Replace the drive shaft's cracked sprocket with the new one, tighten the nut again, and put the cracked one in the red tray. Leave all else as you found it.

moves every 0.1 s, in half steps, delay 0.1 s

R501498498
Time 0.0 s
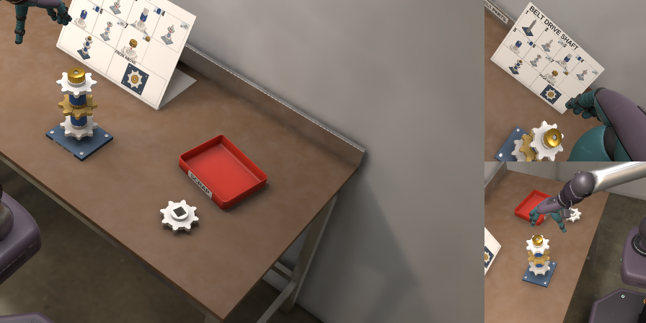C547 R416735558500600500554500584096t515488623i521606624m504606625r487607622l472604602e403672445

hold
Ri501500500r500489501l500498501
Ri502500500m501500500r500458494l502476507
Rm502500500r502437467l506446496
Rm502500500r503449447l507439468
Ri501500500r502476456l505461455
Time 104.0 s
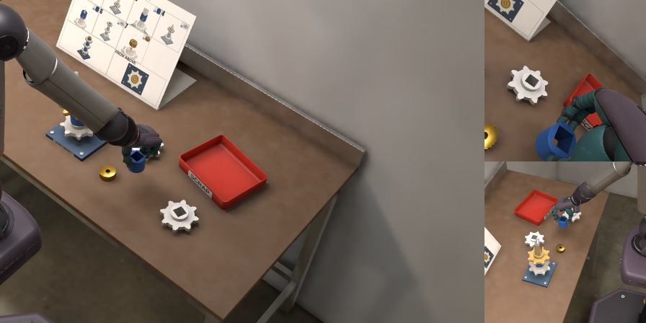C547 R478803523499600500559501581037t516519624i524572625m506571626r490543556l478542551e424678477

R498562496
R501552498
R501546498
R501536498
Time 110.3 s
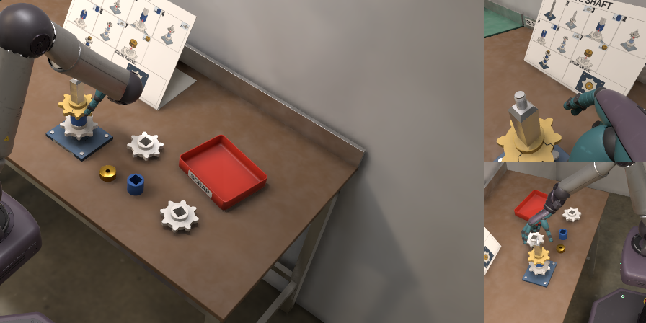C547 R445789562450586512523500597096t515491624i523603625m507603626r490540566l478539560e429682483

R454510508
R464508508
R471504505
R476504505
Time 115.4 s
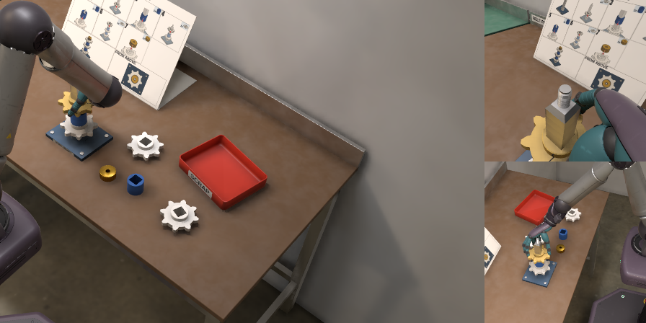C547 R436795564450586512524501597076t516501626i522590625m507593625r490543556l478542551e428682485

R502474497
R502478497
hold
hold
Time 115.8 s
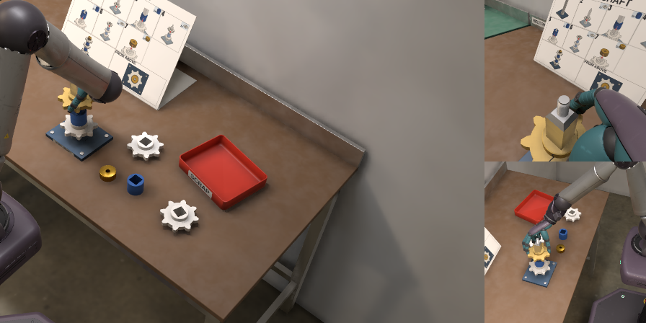C547 R436791564450586512524501597076t516501626i523590625m507593625r490543556l478542551e426681483

hold
hold
R501484496
R501474496
R500464497
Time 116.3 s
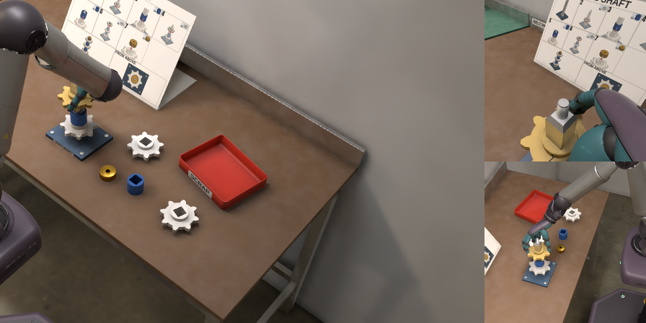C547 R436790564450586512524500597076t516501626i522590625m507593625r490543556l478542551e426681483

R500462497
R500460497
R501460496i502493501m498490500
R501460496
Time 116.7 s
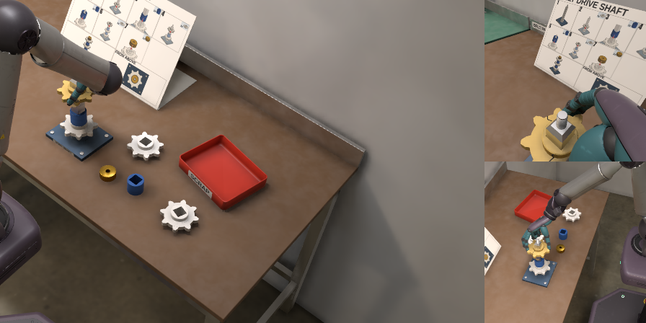C547 R436784564450586512524500597076t516501626i523590625m507593625r490543556l478542551e423679479

R501460496
R501460496
R501462496
R501466496
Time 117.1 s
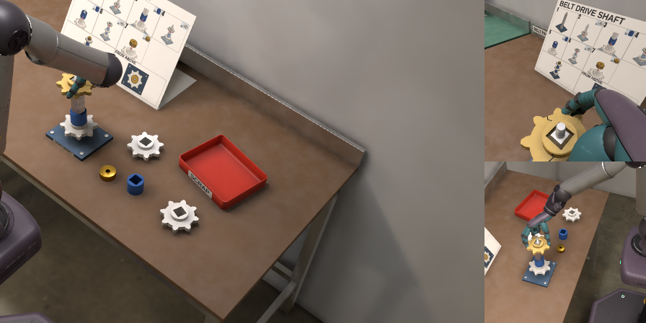C547 R436778564450586512524500597076t516501626i523590626m506593626r490543556l478542551e420677476

R501472496t499512500i501492500
R501474496
R501476496
R501474496
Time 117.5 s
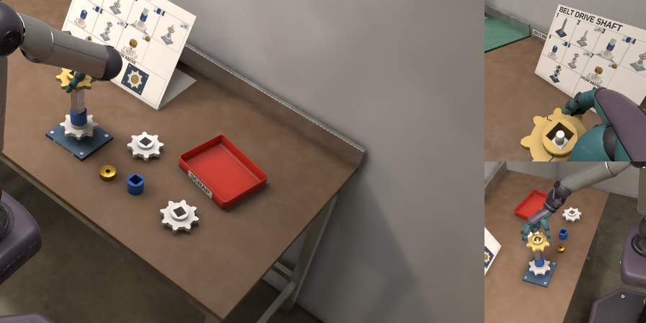C547 R436774564450586512524500597075t515502626i523590626m506593626r490543556l478542551e418676474

R501474496
R501476496
R501476498
R500474500
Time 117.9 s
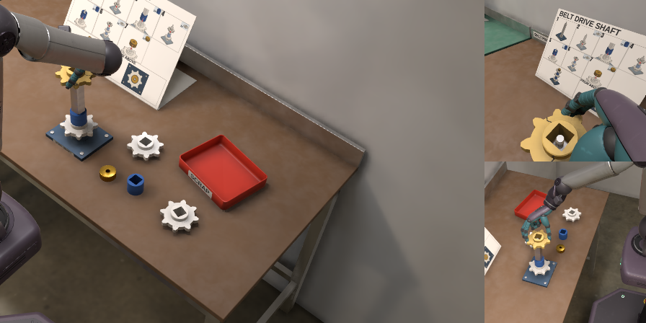C547 R436770564450586512524500597076t515500625i523589626m506592626r490543556l478542551e417675472

R500470497
R500470497
R501472498
R501472498
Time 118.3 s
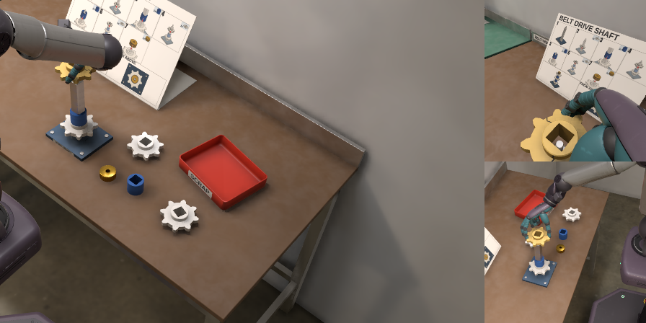C547 R436766564450586512524500597076t515500625i523589626m506592626r490543556l478542551e415675470

R502472497
R501478496t501514501i501495500m499492499
hold
hold
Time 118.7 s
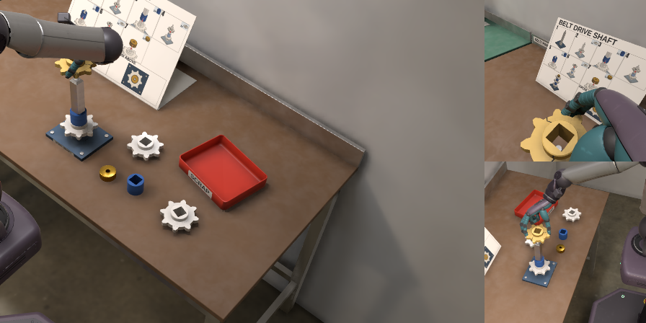C547 R436762564450586512524500597076t515500625i523589626m506592626r490543556l478542551e414674469

hold
R512498494
R523498493500502500500
R538498489500504500500
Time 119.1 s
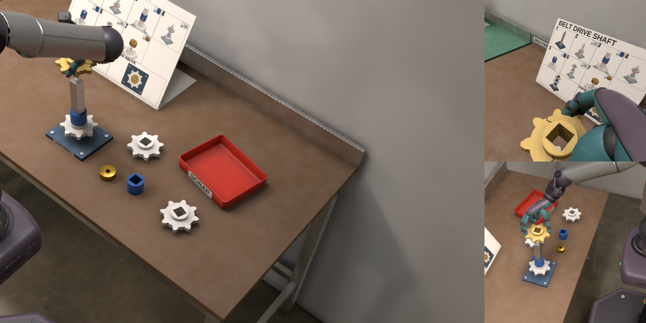C547 R438762564450586512524500597076t515500625i523589626m506592626r490543556l478542551e415674469

R548496486500506500500
R561496486500508500500
R569496485501508498500
R576496482500510500500
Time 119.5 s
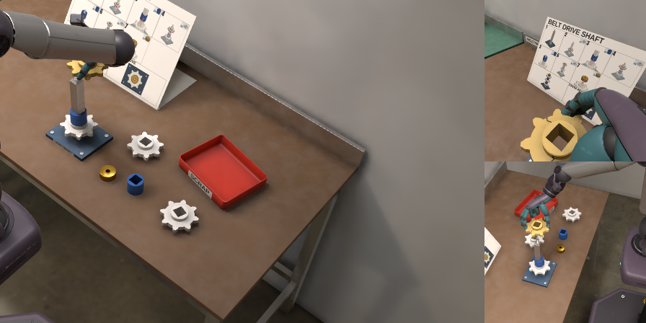C547 R446762562450586514528500596076t515500625i523589626m506592626r490543556l478542551e417675470

R584496479500510500500
R589498475500512500500
R593502473500512500500
R595516474500512500500
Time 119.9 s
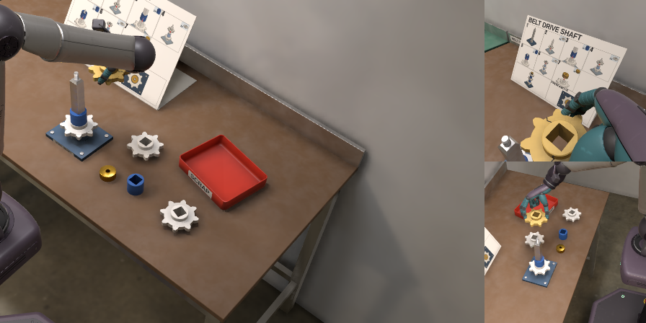C547 R461762559451586517534500594076t515500625i523589626m506592626r490543556l478542551e421676472

R595528477500512500500t502514501e543520533
R596538480501512498500
R595542484501512498500
R593544483501512498500
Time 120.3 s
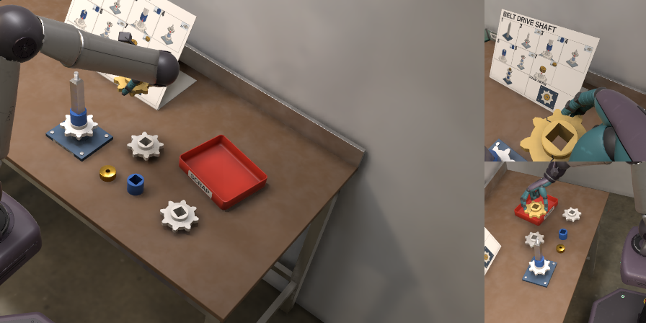C547 R477767556453586520540500592076t516500625i523589625m506592626r490543556l478542551e429680478

R593546480500512500500
R591550476500512500500
R588550477500512500500
R587548475500512500500
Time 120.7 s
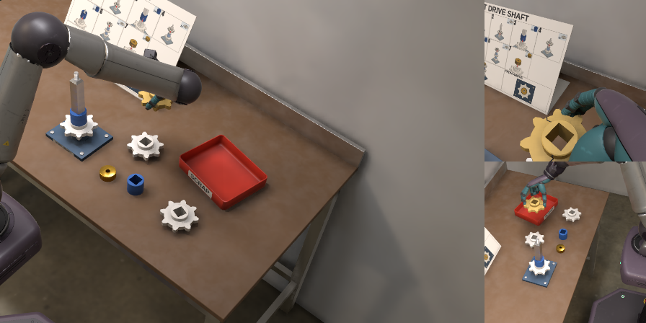C547 R494777552454586524547500588076t516500625i523589625m506592626r490543556l478542551e439686482

R585544477500512500500
R587544478501512498500
R587546481501512498500t499514501
R590548481501512498500
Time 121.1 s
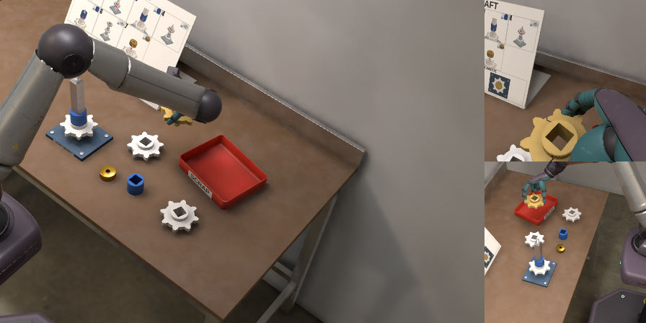C547 R507784550456586526552500586076t516500625i523589625m506592626r490543556l478542551e450692484

R592548482500512500500e562556517
R593550480500512500500e562560514
R589550479500512500500e559562512
R579554479501512498500
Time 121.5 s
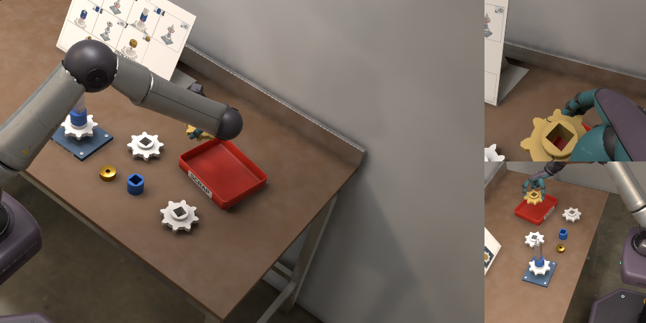C547 R523792547457586529557501582076t515500625i523589625m506592626r490543556l478542551e460702486

R563558483501510498500
R545566487501508498500
R527572491
R515574494
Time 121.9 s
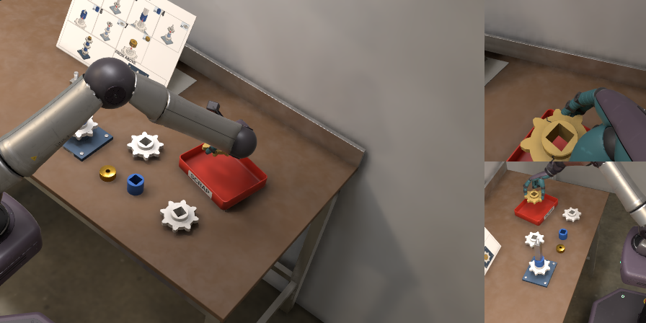C547 R532803544459586531561500579076t515500625i523589625m506592626r490543556l478542551e468711486

R505572496
R498564499
R497558498
R498546499
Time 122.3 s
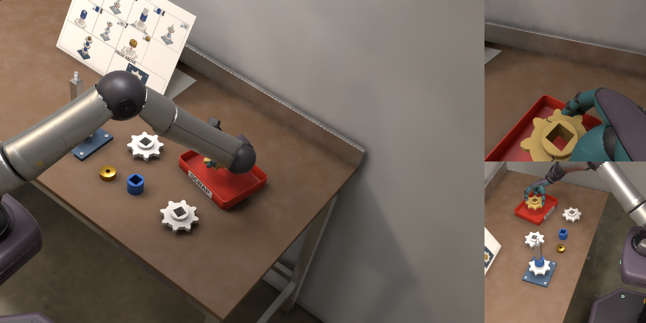C547 R533816544459586532561500579076t515500625i523589625m506592626r490543556l478542551e472718486

R498538499
R498528499
R498520499
R498514499
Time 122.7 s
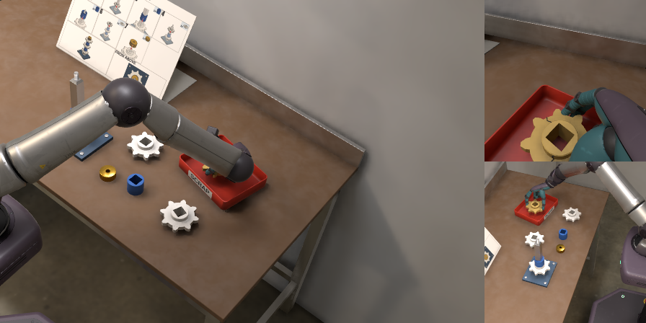C547 R533821544459586532561500579076t515500625i523589625m506592626r490543556l478542551e474721486

R500510500t501514501
R499508502
R497508500
R496508499e500508510
